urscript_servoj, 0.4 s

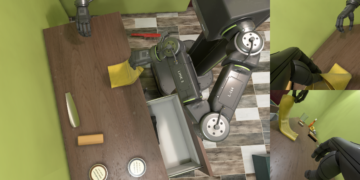R joints 99 32 -136 64 -159 -53 -114, 607 -126 867, 8 48 -88, 15 86 48, 30, tips 13 18 105, 17 61 105, 4 60 105, -11 61 102, -23 63 92. L joints 84 54 -85 143 37 -81 79, 444 107 951, 25 -6 -97, -94 21 -26, 0, tips 12 -31 105, 17 -42 105, 3 -40 106, -11 -38 102, -23 -40 92. Torso joints 640. Camera 528 391 1719, -7 -21 -98, -96 27 1
servoj([1.7219, 0.5647, -2.3764, 1.1117, -2.7731, -0.9267, -1.9829]) # right
rq_move(161) # right
set_thumb([0.013, 0.018, 0.105]) # right
set_index([0.017, 0.061, 0.105]) # right
set_middle([0.004, 0.060, 0.105]) # right
set_ring([-0.011, 0.061, 0.102]) # right
set_little([-0.023, 0.063, 0.092]) # right
servoj([1.4741, 0.9399, -1.4833, 2.4963, 0.6519, -1.4126, 1.3869]) # left
rq_move(255) # left
set_thumb([0.012, -0.031, 0.105]) # left
set_index([0.017, -0.042, 0.105]) # left
set_middle([0.003, -0.040, 0.106]) # left
set_ring([-0.011, -0.038, 0.102]) # left
set_little([-0.023, -0.040, 0.092]) # left
set_torso([0.640])

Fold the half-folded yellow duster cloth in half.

servoj([1.7257, 0.5635, -2.3817, 1.1130, -2.7676, -0.9273, -1.9849]) # right
rq_move(160) # right
servoj([1.7337, 0.9050, -1.6048, 2.4581, 1.0689, -1.4209, 1.4071]) # left
set_thumb([0.014, -0.050, 0.099]) # left
set_index([0.016, -0.033, 0.102]) # left
set_middle([0.004, -0.035, 0.103]) # left
set_little([-0.023, -0.041, 0.092]) # left
